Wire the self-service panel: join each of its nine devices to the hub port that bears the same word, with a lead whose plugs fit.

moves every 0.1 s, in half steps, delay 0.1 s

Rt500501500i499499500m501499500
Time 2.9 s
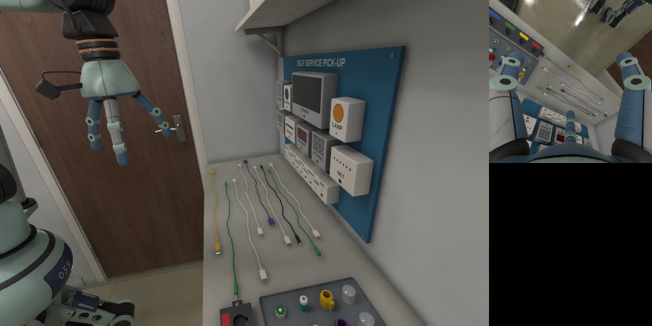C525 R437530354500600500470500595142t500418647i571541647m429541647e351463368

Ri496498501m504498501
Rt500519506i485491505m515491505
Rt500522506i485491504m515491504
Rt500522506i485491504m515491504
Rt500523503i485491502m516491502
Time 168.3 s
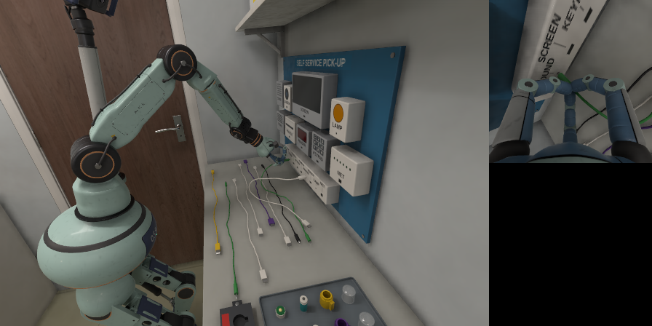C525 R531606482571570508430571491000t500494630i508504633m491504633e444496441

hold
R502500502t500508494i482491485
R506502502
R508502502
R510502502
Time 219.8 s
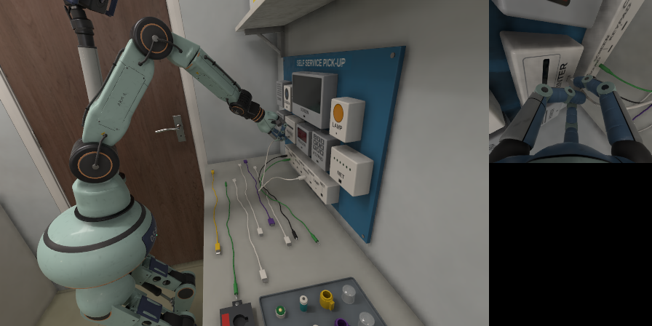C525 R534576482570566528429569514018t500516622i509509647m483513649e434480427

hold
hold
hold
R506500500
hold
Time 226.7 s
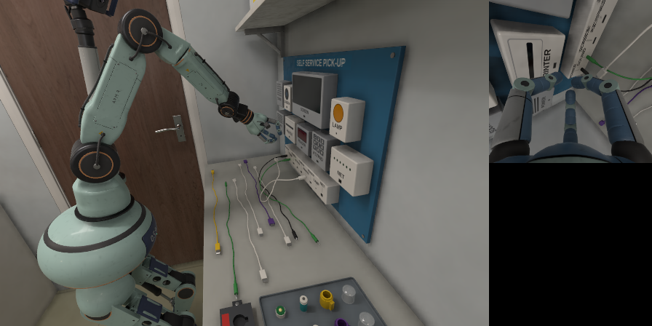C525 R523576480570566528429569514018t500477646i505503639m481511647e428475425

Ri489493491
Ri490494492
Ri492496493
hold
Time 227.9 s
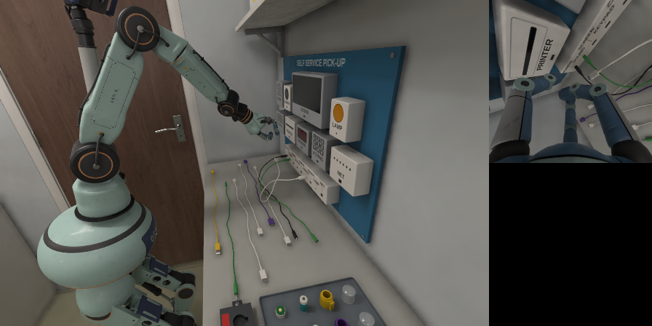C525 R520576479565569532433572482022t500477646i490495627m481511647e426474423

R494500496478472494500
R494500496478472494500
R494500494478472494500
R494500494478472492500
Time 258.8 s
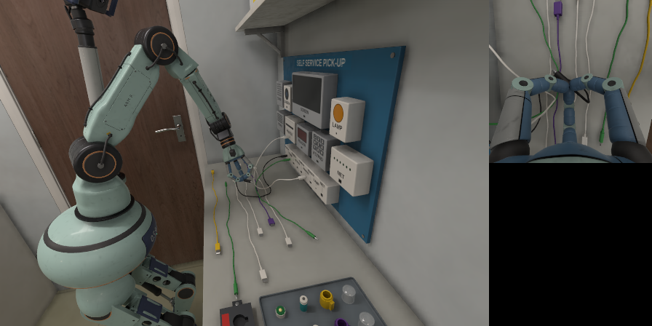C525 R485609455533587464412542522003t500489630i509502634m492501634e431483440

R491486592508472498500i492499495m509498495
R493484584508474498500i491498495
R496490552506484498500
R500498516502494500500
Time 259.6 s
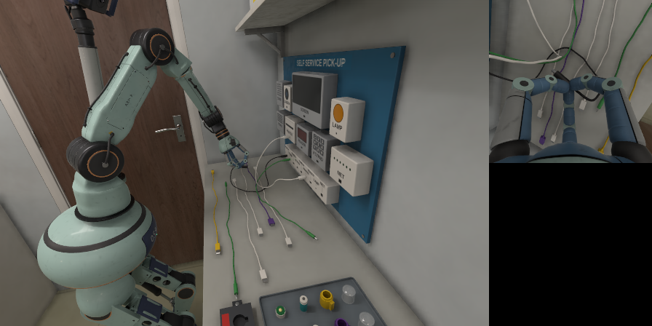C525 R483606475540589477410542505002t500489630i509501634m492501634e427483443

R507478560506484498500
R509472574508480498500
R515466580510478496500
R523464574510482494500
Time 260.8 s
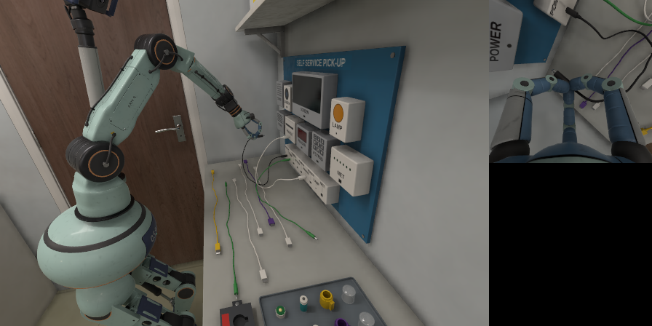C525 R508583514555583508418555488002t500489630i509501634m492501635e430488448

R564484511
R546496504
R526500500t500501500i490498494
R508500498500502500500m509498494
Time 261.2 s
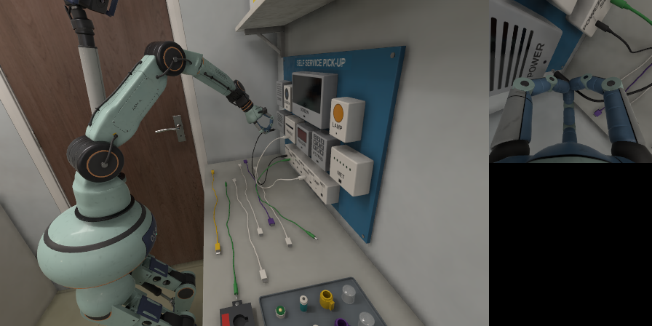C525 R520581516557582510419557487002t500490630i509501634m492501635e434492450

hold
hold
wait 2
R502500502
R506500504
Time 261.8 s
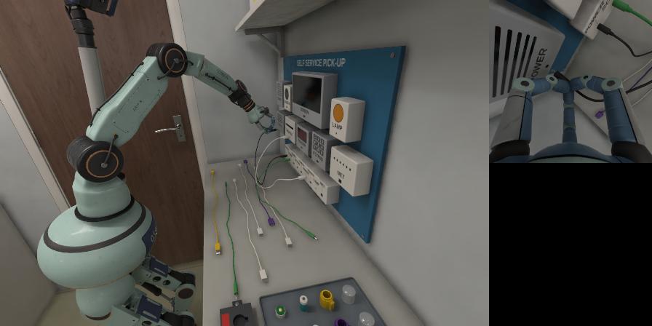C525 R521581516557582509419557488002t500490631i509501634m492501635e434493450

R508502502
R508500502
R508500502
R506500502
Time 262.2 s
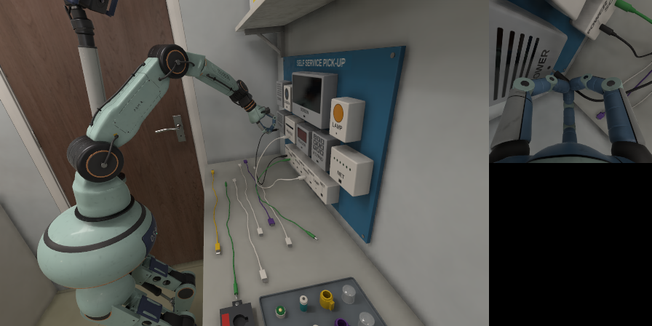C525 R523581517557582509419557488002t500490631i509501634m492501635e435494451

hold
hold
hold
R504500500
R506498502
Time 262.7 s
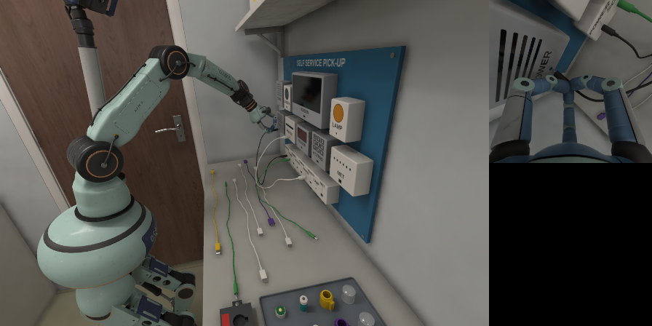C525 R523581517557582509419557488002t500490631i509501634m492501635e436495451

hold
R502500500
hold
R504500500
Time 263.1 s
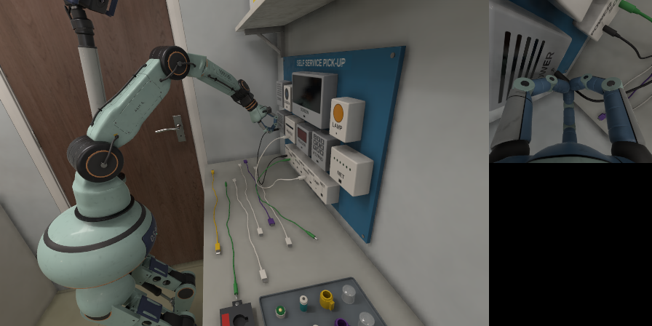C525 R524580517557582509419557488002t500490631i509501634m492501635e436495451

R506500500
R506500500
R506500500m511497493
R508500502t500501499i489497493
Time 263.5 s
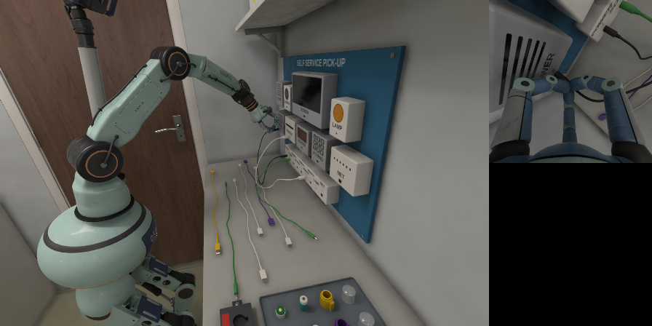C525 R524580517557582509419557488002t500490631i509502634m492501635e436495451

Rt500502499m512496492
hold
R504500500
hold
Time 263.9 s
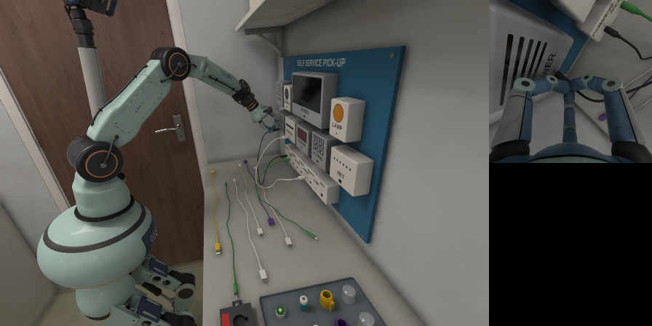C525 R525580517557582509419557488002t500490630i509502635m492502635e436496451

Rt500502499i487496491m513495491
R506500500502500496500t500505497i483493488m517493487
R506500500502500492500t500506496i483493486m518492486
R506500500502500490500i482493486
R506500500500498490500
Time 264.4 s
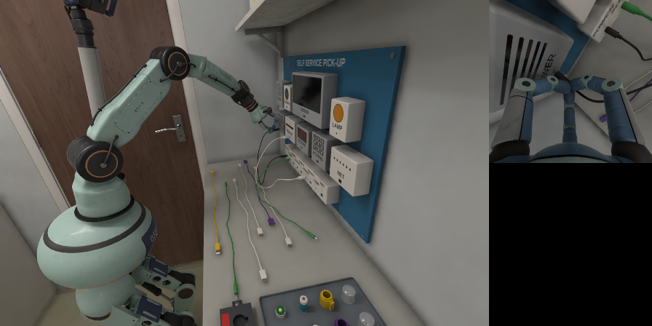C525 R525580517559580510421560489001t500491630i509502635m492502635e436495451

R508498502500498490500
R508498502502500492500
R510498502502500492500i482492486
R510498502502500494500
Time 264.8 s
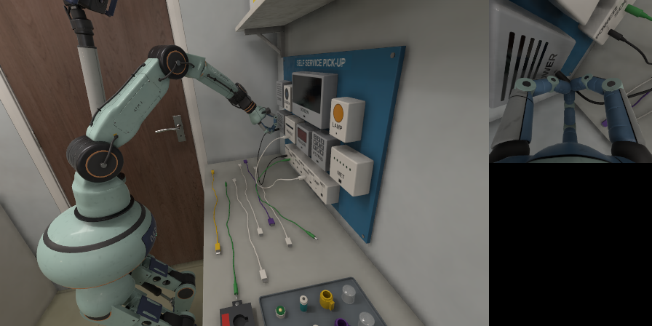C525 R525580517564576510425565489001t500492630i509503635m492502635e435494451

R512498502502500494500
hold
R512498502500500496500
hold
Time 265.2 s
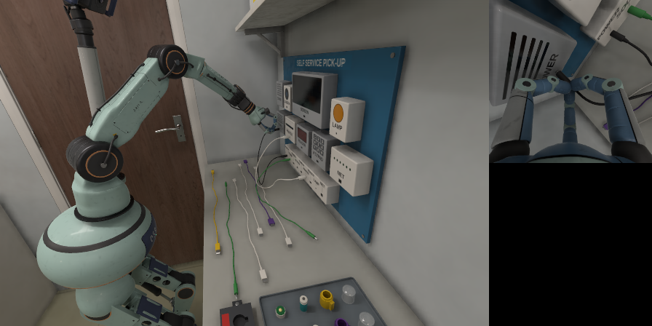C525 R525580517567574511427568489001t500492630i509503635m492503635e435494451

hold
R512500502t500506495i480491484m520490483
R514500502t500508494i478490481m522489480
R516500502i478489481m523489480
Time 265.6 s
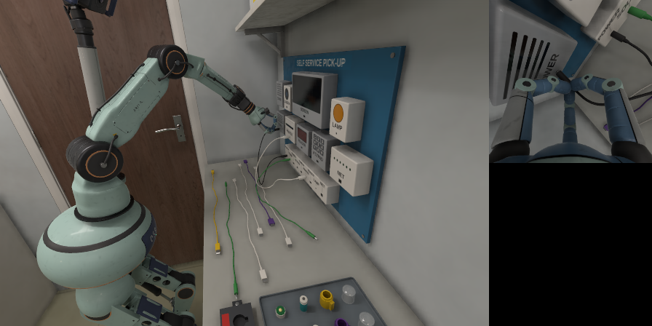C525 R525580517567573510427568489001t500492630i509503635m492503635e435494451

R518500502t500508494
R518500502
Ri477489481
R518500502
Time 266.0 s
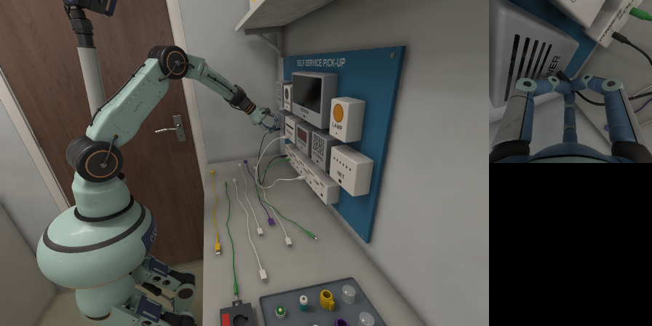C525 R526580517567573511427568489000t500493630i509503635m492503635e435495451

Rt500508493i477489480
R518502502
R518502502
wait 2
R516502502t500506495i479490483m521489482
R512502502t500505496i481491485m520490485
R508502502t500504497i482492487m518491486
R506502500i483492487m517492487
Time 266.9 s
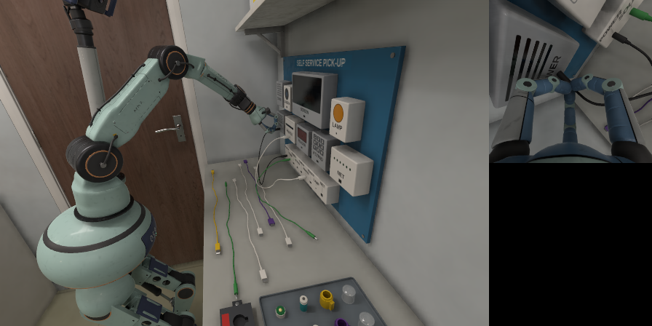C525 R526580517567573511427568489000t500493630i509503635m492503635e435494451

R504502500t500504497i483493488
R502502500t500504497i484493488m516493488
R500502500t500503497i484494489
R498500500m516493489
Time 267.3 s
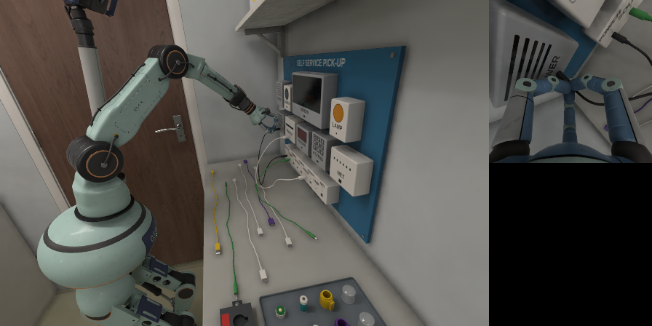C525 R526580517567573511428568489000t500492631i509502635m492502635e435494451

hold
Rt500504498i486495490m515495490
Rt500504497i485495489m515494489
hold
Rt500505497
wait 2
R500500502t500504497i486496490m514495490
Rt500502499i489498493m511497493
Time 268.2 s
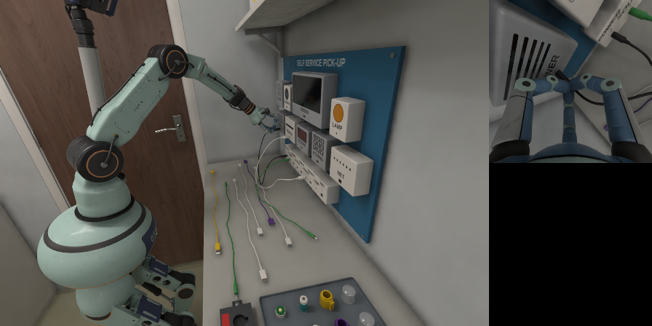C525 R526580517567573511428568489001t500491631i509501635m493501635e435494451

Rt500501499i490498494m510498494
Rt500502499i489498493m511497493
Rt500503498i488497492m512496492
R492492500t500502499i490497493m510497493
R476480500502498500500t500498499i496501495m503501495
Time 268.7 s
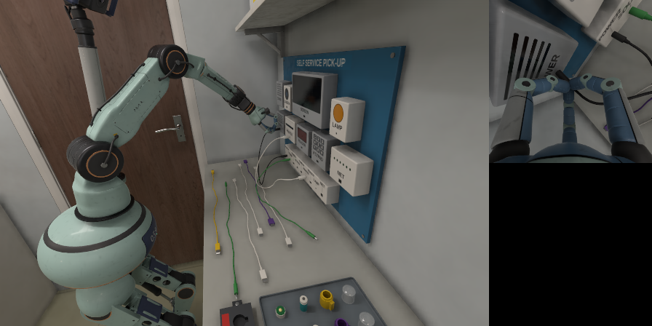C525 R526580517567573511428568489001t500490632i509501635m493501635e434493451

R462464484504500502500t500494501i504505497m496506497
R456448460504506506500t500493501i506507498m493508498
R455448438506512508500i507506500m492506500
R455456428506516510500
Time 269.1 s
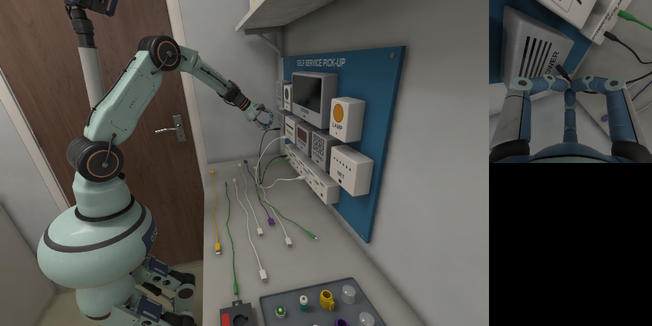C525 R518571512566574511426567493012t500484632i512506632m489507632e427483442

R465470442504514510500
R484486472
hold
hold
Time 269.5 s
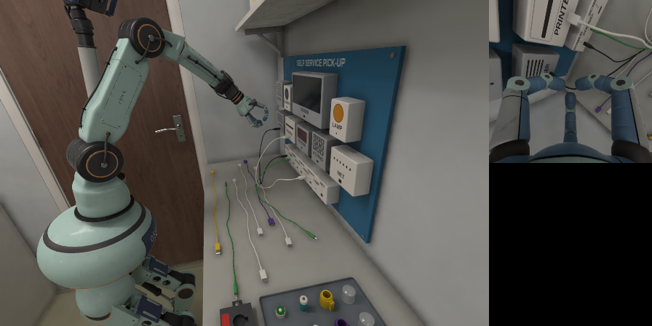C525 R512566502563577509423563501018t500483632i515508632m485509633e424477437

R500502500500502500500
hold
hold
hold
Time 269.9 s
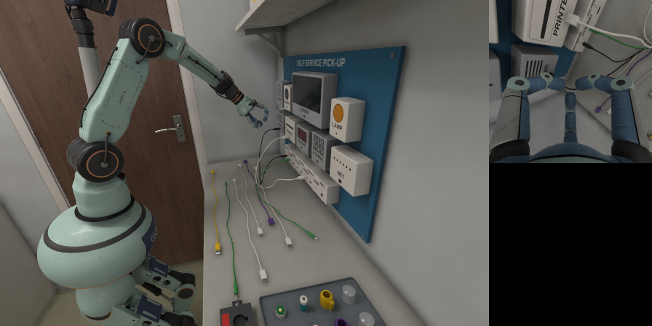C525 R512566502563577508423563501018t500483632i515508632m485509633e424478437

R486496462502508506500t500494500i505503500m495503500
R473494424502518510500
R475496410502522510500t500496500
R483504408500524510500
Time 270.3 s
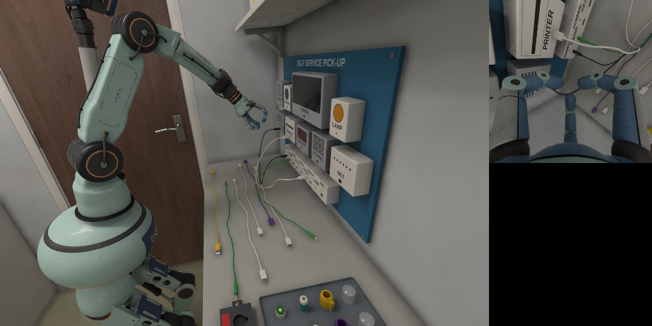C525 R508566488560580503420559511028t500477632i519511632m481511633e420473430

R489510408500524510500
R495510406500526510500
R503510410502530510500
R513514410502532508500
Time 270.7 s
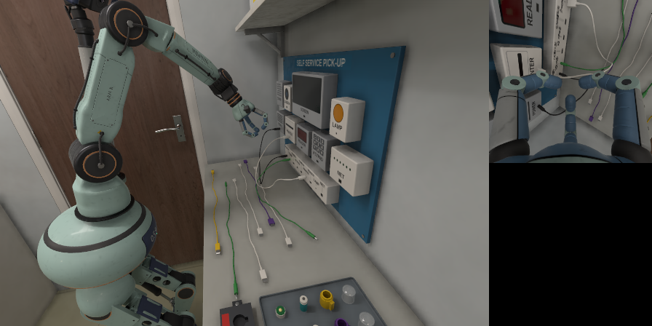C525 R507568467553584493420553528029t500477632i520511632m480511633e418470423

R519522414502532508500
R523526414500532508500
R525530416500532508500
R523536416500532508500
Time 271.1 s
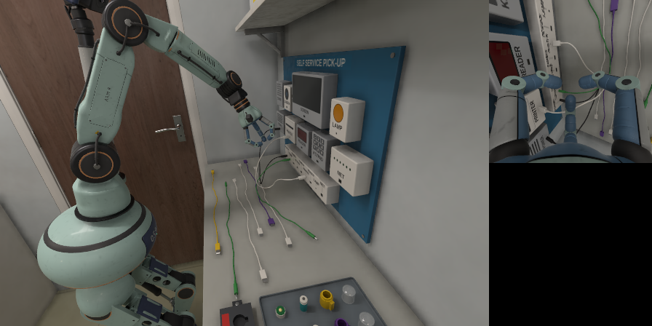C525 R512574448545588482426547548029t500477632i520511632m480511633e423471420

R521538418500530508500
R519542418500530508500
R517542418498528508500
R515544418498530508500
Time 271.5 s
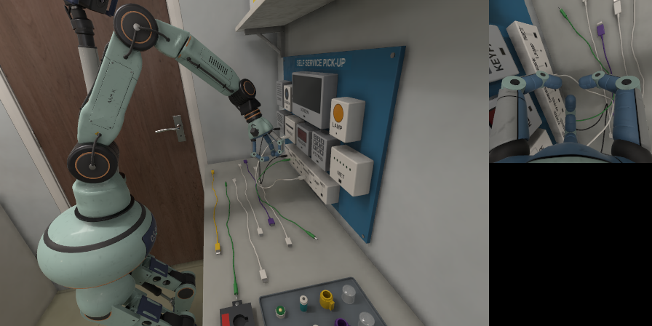C525 R516582432535590474434543562029t500477632i520511632m480511633e428474419

R513546420500530508500
R513548424500530508500
R515552426500530508500
R519558426502530506500
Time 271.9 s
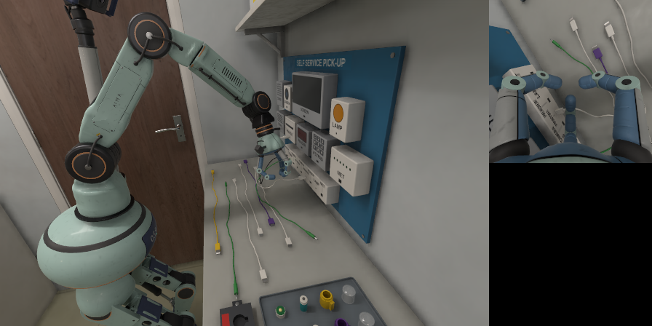C525 R520594412521592467449539577029t500477632i520511632m480511633e441482415

R523562430502530504500
R529562432502528504500
R535562438504526502500
R539564442504524500500
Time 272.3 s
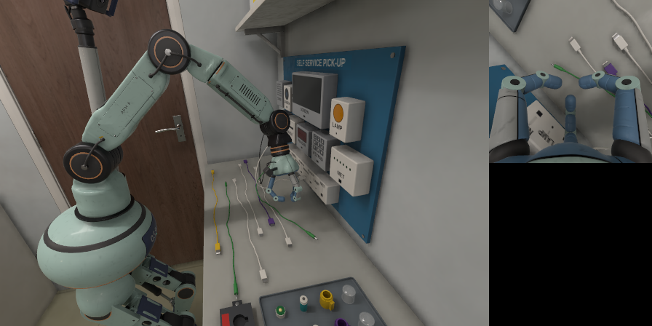C525 R526608397510594466466535587029t500477632i520511632m480511633e453493411

R546568450502522498500
R548566464502518496500
R542556478502512496500
R530540492502506496500
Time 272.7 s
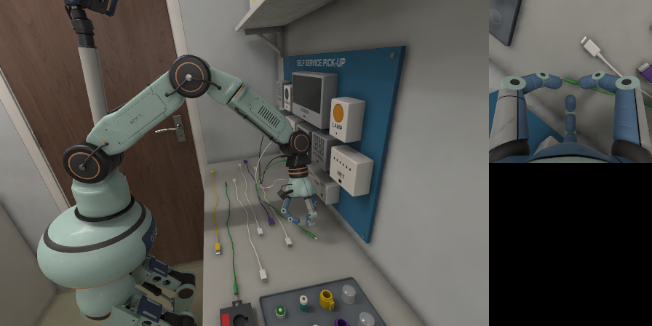C525 R536622389506594467479534592029t500477632i520511632m480511633e464508407

R516522498
hold
hold
hold
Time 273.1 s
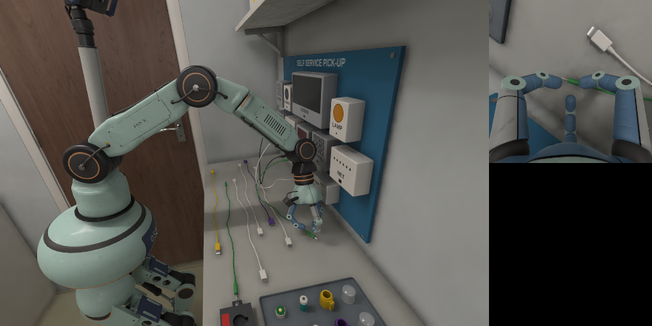C525 R538624389507594467481533592029t500477632i520511632m480511633e465511406

R500506506500486500500
R498514510500472500500
R498516508500468500500
R498516508500468500500
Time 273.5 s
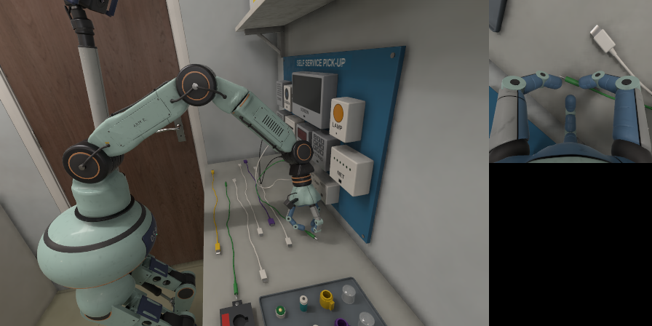C525 R538627390512594469465533588029t500477632i520511632m480511633e465510407

R500516506500468500500
R500516504500470500500
R500516502500480500500
R500514500
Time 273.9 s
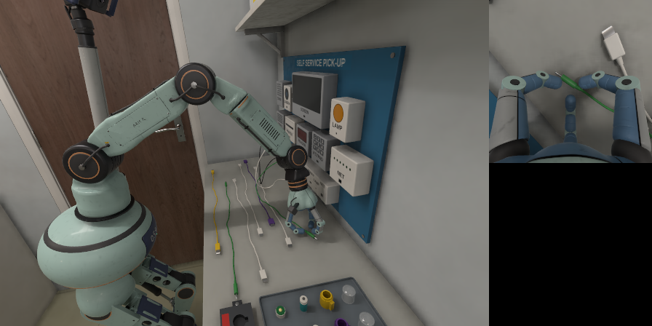C525 R538630391518594472448533579029t500477632i520511632m480511633e465510407

R500512500
R500508500
hold
hold
